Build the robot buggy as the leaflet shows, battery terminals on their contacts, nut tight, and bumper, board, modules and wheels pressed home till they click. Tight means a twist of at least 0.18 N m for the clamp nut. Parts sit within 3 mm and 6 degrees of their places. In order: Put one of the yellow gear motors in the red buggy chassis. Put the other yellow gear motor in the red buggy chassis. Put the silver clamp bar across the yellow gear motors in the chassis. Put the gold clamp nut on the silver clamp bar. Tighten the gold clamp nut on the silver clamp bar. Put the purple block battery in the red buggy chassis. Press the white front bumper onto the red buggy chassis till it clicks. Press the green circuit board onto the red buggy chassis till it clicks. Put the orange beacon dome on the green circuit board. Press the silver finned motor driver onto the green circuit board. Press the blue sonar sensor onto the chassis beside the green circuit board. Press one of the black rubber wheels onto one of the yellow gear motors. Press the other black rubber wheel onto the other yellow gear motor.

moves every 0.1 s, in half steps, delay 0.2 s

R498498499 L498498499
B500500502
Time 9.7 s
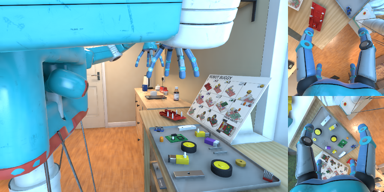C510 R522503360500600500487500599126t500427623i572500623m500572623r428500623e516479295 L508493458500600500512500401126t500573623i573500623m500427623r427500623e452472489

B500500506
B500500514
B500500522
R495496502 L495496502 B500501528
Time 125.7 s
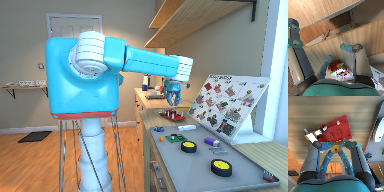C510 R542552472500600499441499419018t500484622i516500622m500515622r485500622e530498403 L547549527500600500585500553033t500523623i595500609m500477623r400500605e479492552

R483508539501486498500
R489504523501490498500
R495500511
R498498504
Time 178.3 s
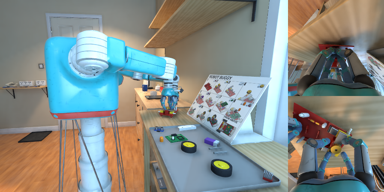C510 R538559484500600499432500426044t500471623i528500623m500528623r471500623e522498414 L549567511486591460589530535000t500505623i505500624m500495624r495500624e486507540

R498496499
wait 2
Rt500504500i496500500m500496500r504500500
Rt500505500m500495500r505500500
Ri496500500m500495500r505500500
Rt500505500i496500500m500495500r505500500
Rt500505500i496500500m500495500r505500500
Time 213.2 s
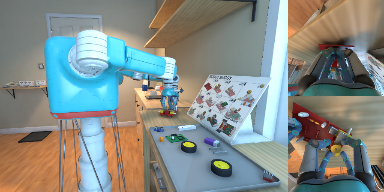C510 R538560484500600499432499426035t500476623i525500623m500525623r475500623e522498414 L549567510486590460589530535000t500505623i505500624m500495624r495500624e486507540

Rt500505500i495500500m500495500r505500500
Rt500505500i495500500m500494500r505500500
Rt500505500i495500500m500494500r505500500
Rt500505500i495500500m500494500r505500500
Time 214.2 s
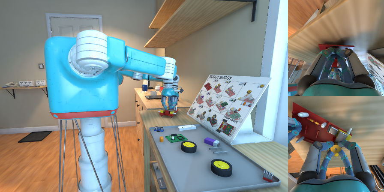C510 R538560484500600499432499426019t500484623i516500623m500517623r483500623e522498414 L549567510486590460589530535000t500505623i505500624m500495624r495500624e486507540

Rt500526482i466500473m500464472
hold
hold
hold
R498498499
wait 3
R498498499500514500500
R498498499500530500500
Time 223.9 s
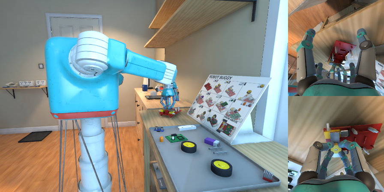C510 R538560484500600501600500509018t500485623i515500622m500516623r484500622e521502414 L548552521494598480587515547126t500573623i571500624m500429624r428500624e481495550

Rt499525483i466501472m498464472r534501474 L493484519521494494500
Rt499525483i466501472m498464471r534501474 L495486515516496494500
Rt499525483i466501472m498464471r534501474 L495490511511496496500
Rt499525483i466501472m498464471r534501474 L496494507507498499500
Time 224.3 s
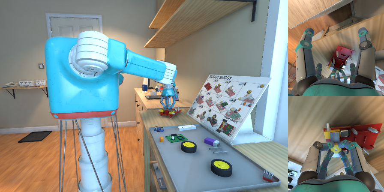C510 R538560484500600501600500509018t500485623i515500622m500516623r484500622e521502414 L547549526499600495585503552126t500573623i572500623m500427623r428500623e479492552

Rt499525483i466501472m498464471r534501474
Rt499525483i466501472m498464471r534501474
Rt499525483i466501472m498464471r534501474
Rt499525483i466501472m498464471r534501474
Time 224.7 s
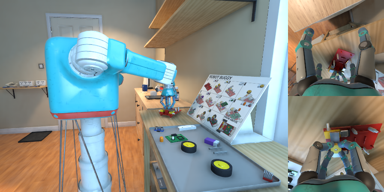C510 R538560484500600501600500509018t500485623i515500622m500516623r484500622e521502414 L547548527500600500585500553126t500573623i572500623m500427623r428500623e479491552

Rt499525483i466501472m498464471r534501474
Rt499525483i466501472m498464471r534501474
Rt499525483i466501472m498464471r534501474
Rt499525483i466501472m498464471r534501474
Rt499525483i466501472m498464471r534501474
Rt499525483i466501472m498464471r534501474
Rt499525483i466501472m498464471r534501474
Rt499525483i466501472m498464471r534501473
Rt499525483i466501472m498464471r534501473
Rt499525483i466501472m498464471r534501474
Rt499525483i466501472m498464471r534501474
Rt499525483i466501472m498464471r534501474
Rt499525483i466501472m497464471r534501473
R498494499500498500500t499525483i466501472m497464471r534501473
R498494499500490500500t499525483i466501472m497464471r534501473
R498494499500480500500t499525483i466501472m497464471r534501473
R498496499500468500500t499525483i466501472m497464471r534501474
R498496499500458500500t499525483i466501472m497464471r534501474
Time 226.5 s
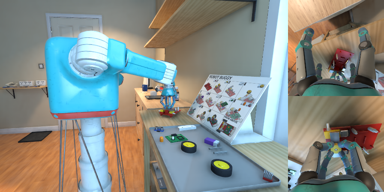C510 R538559484500600501599500516018t500485623i515500623m500516623r484500622e521502414 L547548527500600500585500553126t500573623i572500623m500427623r428500623e479491552

R498496499500450500500t499525483i466501472m497464471r534501474
R498496499500444500500t499525483i466501472m497464471r534501473e503492499
R496496498500442500500t499525483i466501472m497464471r534501473
R496496498500442500500t499525483i466501472m497464471r534501474
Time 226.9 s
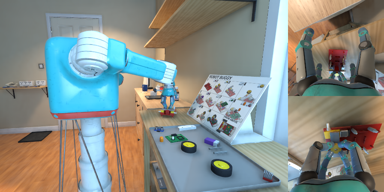C510 R538559484499600501586500551018t500485623i515500622m500516623r484500622e521501414 L547549527500600500585500553126t500573623i572500623m500427623r428500623e479491552

R498496499500442500500t499525483i466501472m497464471r534501474
R498496499501444498500t499525483i466501472m497464471r534501474
R498496499501444498500t499525483i466501472m497464471r534501473
R500496500500442500500t499525483i466501472m497464471r534501473
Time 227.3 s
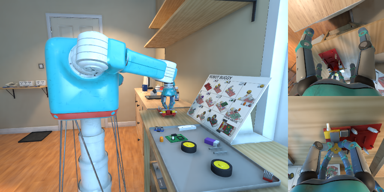C510 R538559484499600501556500583018t500485623i515500623m500516623r484500622e522501414 L547548527500600500585500553126t500573623i572500623m500427623r428500623e479491552

R500496500500442500500t499525483i466501472m497464471r534501474
R497496501500444500500t499525483i466501472m497464471r534501474
R498496499500442500500t499525483i466501472m497464471r534501474e499492502
R498496499500442500500t499525483i466501472m497464471r534501473
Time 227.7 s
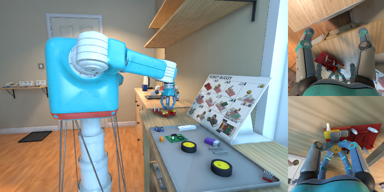C510 R538560484499600500516500599018t500485623i515500622m500516623r484500622e522501414 L547548527500600500585500553126t500573623i572500623m500427623r428500623e479491552

R498496499500442500500t499525483i466501472m497464471r535501473
R496496498500442500500t499525483i466501472m497464471r534501474
R498496499500442500500t499525483i466501472m497464471r534501474
R498496499500444500500t499525483i466501472m497464470r534501473
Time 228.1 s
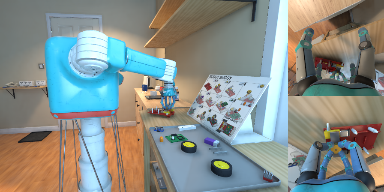C510 R538559484499600500471500596018t500485623i515500623m500516623r484500622e522500414 L547549527500600500585500553126t500573623i572500623m500427623r428500623e479491552

R497496501500442500500t499525483i466501472m497464470r535501473
R497496501501442498500t499525483i466501472m497464470r535501473
R498496499501442498500t499525483i466501472m497464471r534501473
R499494497500444500500t499525483i466501472m497464471r534501473
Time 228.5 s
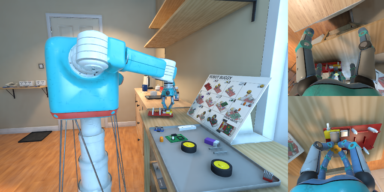C510 R538560484500600500433500575018t500485623i515500622m500516623r484500622e521499414 L547549527500600500585500553126t500573623i572500623m500427623r428500623e479491552

R499494497500442500500t499525483i466501472m497464471r535501473e502490501
R498494499500442500500t499525483i466501472m497464471r535501473
R498496499500442500500t499525483i466501472m497464471r535501473
R496498500500442500500t499525483i466501472m497464471r534501473
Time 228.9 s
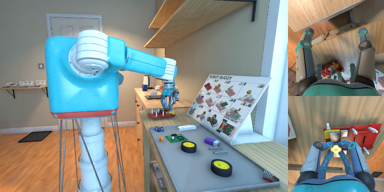C510 R538559484500600500408500539018t500485623i515500623m500516623r484500622e522498414 L547548527500600500585500553126t500573623i572500623m500427623r428500623e479490552

R497496501500442500500t499525483i466501472m497464471r535502473
R498496499500442500500t499525483i466501472m497464471r535502473
R498494499500444500500t499525483i466501472m497464471r535502473
R500494500500444500500t499525483i466501472m497464471r535502473
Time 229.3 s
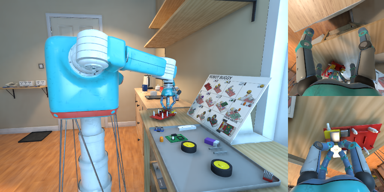C510 R538559484500600499400500496018t500485623i515500623m500516623r484500622e522498414 L547549527500600500585500553126t500573623i572500623m500427623r428500623e479491552

R498496499500442500500t499525483i466502472m497464471r535502473
R498496499500442500500t499525483i466502472m497464471r535502473
R498496499500442500500t499525483i466502472m497464471r535502473
R498496499500442500500t499525483i466502472m497464471r535502473
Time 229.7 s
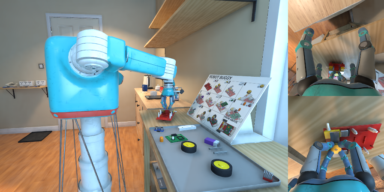C510 R538559484500600499411500454018t500485623i515500623m500516623r484500622e522498414 L547549527500600500585500553126t500573623i572500623m500427623r428500623e479491552

R498496499501442498500t499525483i466502472m497464471r535502473
R498496499501444498500t499525483i466502472m497464471r535502473e505492498
R498496499500452500500t499525483i466502472m497464471r535502473
R500494500500460500500t499525483i466502472m497464471r535502473
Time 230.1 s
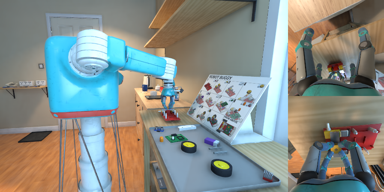C510 R538560484501600500440500420018t500485623i515500622m500516623r484500622e522498414 L547549527500600500585500553126t500573623i572500623m500427623r428500623e479491552

R498494499500470500500t499525483i466502472m497464471r535502473
R498496499500480500500t499525483i466502472m497464471r535502473
Rt499525483i466502472m497464471r535502473
R498496499500498500500t499525483i466502472m497464471r535502473
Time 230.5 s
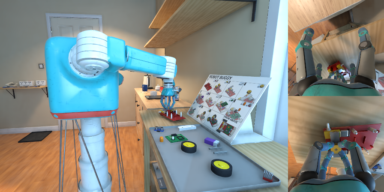C510 R538559484500600500460500408018t500485623i515500623m500516623r484500622e522497414 L547548527500600500585500553126t500573623i572500623m500427623r428500623e479491552

Rt499525483i466502472m497464471r535502473
Rt499525483i466502472m497464471r535502473
Rt499525483i466502472m497464471r535502473
Rt499525483i466502472m497464471r535502473
Rt499525483i466502472m497464471r535502473
Rt499525483i466502472m497464471r535502473
Rt499525483i466502472m497464471r535502473
Rt499525483i466502472m497464471r535502473
Rt499525483i466502472m497464471r535502473
R498498499t499525483i466502472m497464471r535502473
Rt499525483i466502472m497464471r535502473
R498498499t499525483i466502472m497464471r535502473
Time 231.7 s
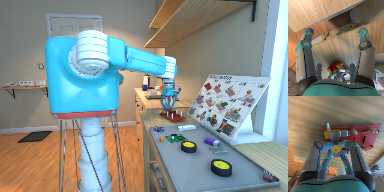C510 R538559484500600500461500408018t500485623i515500622m500516623r484500622e522497414 L547548527500600500585500553126t500573623i572500623m500427623r428500623e479491552

Rt499525483i466502472m497464471r535502473
Rt499525483i466502472m497464471r535502473
Rt499525483i466502472m497464471r535502473
Rt499519489i472501481m498471481r528501482
Rt500507497i489501495m499489495r511501495
Rt500499500i501500500m500501500r499500500
Rt500498500i502500500m500502500r498500500
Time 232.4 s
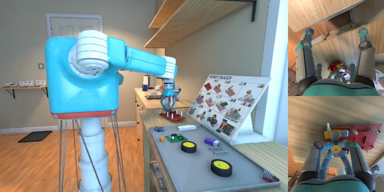C510 R538560484500600500461500408019t500484623i516500623m500517623r483500623e522497414 L547548527500600500585500553126t500573623i572500623m500427623r428500623e479491552

Rt500497500i503500500m500503500r497500500
Rt500496499i503500499m500503499r497500499
Rt500488500i513500500m500512500r488500500
Rt500486500i514500500m500513500r487500500
hold
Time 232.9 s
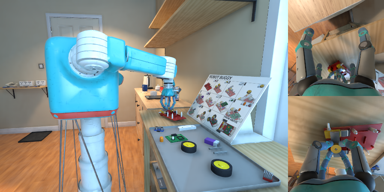C510 R538560484500600500461500408027t500480623i519500623m500520623r480500622e522497414 L547548527500600500585500553126t500573623i572500623m500427623r428500623e479491552

hold
hold
hold
hold
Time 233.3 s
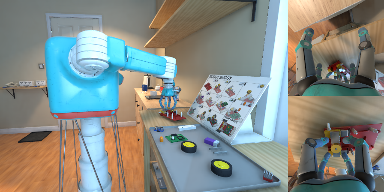C510 R538560484500600500461500408052t500467623i533500623m500532623r468500623e522497414 L547548527500600500585500553126t500573623i572500623m500427623r428500623e479491552

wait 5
R498492499
R497486501
R498482499
R498478499
R502474496500506500500
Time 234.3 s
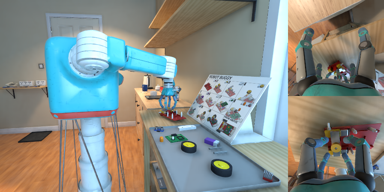C510 R538558485500600500461500408053t500467623i533500623m500533623r467500623e522496414 L547548527500600500585500553126t500573623i572500623m500427623r428500623e479491552

R504472493500512500500
R503474490500516500500
R502476487500516500500
R501478489500514500500
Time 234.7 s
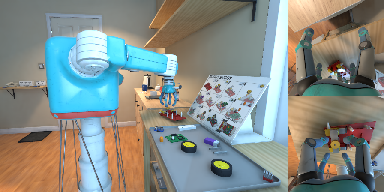C510 R539553483500600500456500410053t500467623i533500623m500533623r467500623e524494412 L547548527500600500585500553126t500573623i572500623m500427623r428500623e479491552

R500480491500510500500
R501484494500508500500
R500488496500506500500
hold
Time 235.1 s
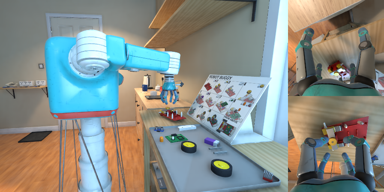C510 R539549481500600500447500415053t500467623i533500623m500533623r467500623e526492410 L547548527500600500585500553126t500573623i572500623m500427623r428500623e479491552

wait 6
Rt500498501i504500501m500502501r496500501
Rt500489503i515500502m500512503r484500503
Rt500475503i536500501m500526503r461500500
Rt500469501i556500488m500535500r449500491
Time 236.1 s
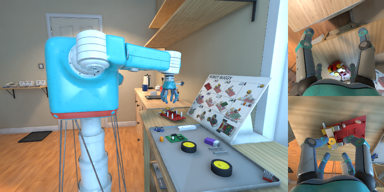C510 R539548481500600500446500416054t500466624i534500623m500534624r466500623e526492410 L547548527500600500585500553126t500573623i572500623m500427623r428500623e479491552

Rt500472498i548500484m500530497r457500488
Rr474500488
Rt500491497i512500491r487500491
Ri506500495r490500492
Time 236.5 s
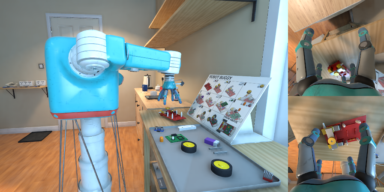C510 R539548481500600500446500416121t500433625i588500615m500568625r416500618e526492410 L547548527500600500585500553126t500573623i572500623m500427623r428500623e479491552

Rr493500495
R500498491t500508500m500492500r495500496
R503496479500502500500t500513500m500488500
R510496461500506500500i501500499
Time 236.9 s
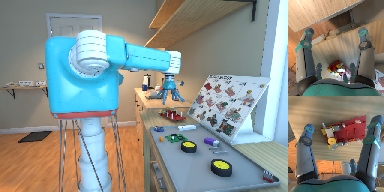C510 R539548481500600500446500416126t500428623i594500610m500572623r405500609e527492409 L547548527500600500585500553126t500573623i572500623m500427623r428500623e479491552

R517496442500506500500t500509499i501500499m500490499e537496442
R522494428500508500500t500506500m500490500
R523492418500508500500t500505500m500489500
R522496415500508500500t500505500m500488500
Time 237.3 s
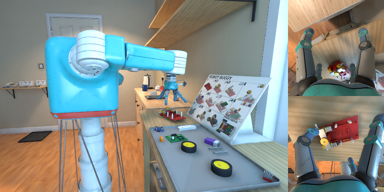C510 R542548471501600500442500418103t500442623i595500610m500558623r407500612e534492396 L547548527500600500585500553126t500573623i572500623m500427623r428500623e479491552

R524500414500508500500t500506500m500489500
R527502413499506502500t500507500m500489500
R527502413499506502500t500508500m500488500
R525500417498506499500t500508500m500488500
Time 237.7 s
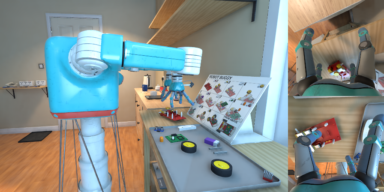C510 R547548452501600500437501422083t500448623i595500610m500545623r408500612e540493377 L547549527500600500585500553126t500573623i572500623m500427623r428500623e479491552

R525500417498504499500t500508500m500488500
R524500414500504500500t500509500m500494500e503492421
R524500414500506500500t500512500m500494500
R525502417499506502500t500512500
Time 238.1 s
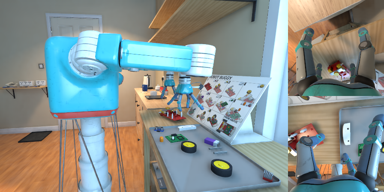C510 R553549433501600500434500424061t500458623i595500610m500532623r408500612e541492359 L547549527500600500585500553126t500573623i572500623m500427623r428500623e479491552

R528502416499506502500t500503499i501500499m500493498
R526502415500506500500t500510496i499500501m500481493r498500499
R524502414500506500500t500503499i501500499m500496499r496500497
R524510418500506500500t500510498i499500500m500490497r498500498
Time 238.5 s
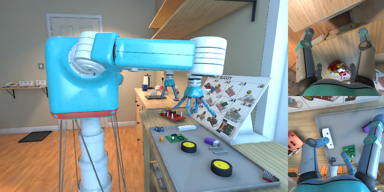C510 R559550414500600500431500428045t500468623i595500610m500527623r407500612e539492342 L547548527500600500585500553126t500573623i572500623m500427623r428500623e479491552

R526524424t500499502i502500498m500510503r497500497
R525530434498504499500i503500497
R522532446i503500497r498500498
R516528459500504500500i503500497
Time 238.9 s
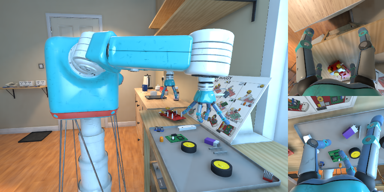C510 R564554397500600500428500430032t500475622i593500612m500521621r407500611e534493330 L547548527500600500585500553126t500573623i572500623m500427623r428500623e479491552

R510520471i503500497
R503508484
R499502493r498500498
R498498499
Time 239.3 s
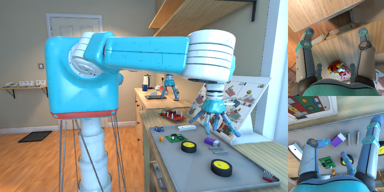C510 R568560388500600500427500432042t500472623i593500611m500528623r407500612e532494326 L547548527500600500585500553126t500573623i572500623m500427623r428500623e479491552

hold
Rr498500498
Rr498500498
Rr498500498
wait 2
R498500499
R498504499
R498510499
